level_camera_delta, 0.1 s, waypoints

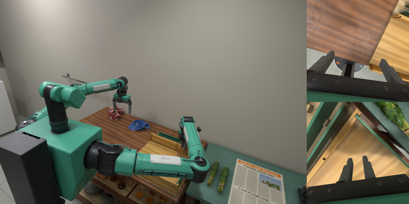R 250 785 989, 0 100 0, 36 0 -93, 23. L -194 587 1130, 0 100 0, 93 0 -36, 110. Base. Camera 912, 2 41 91, 100 -5 0

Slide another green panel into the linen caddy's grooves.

R501500538500523499500 L500500500500500500500
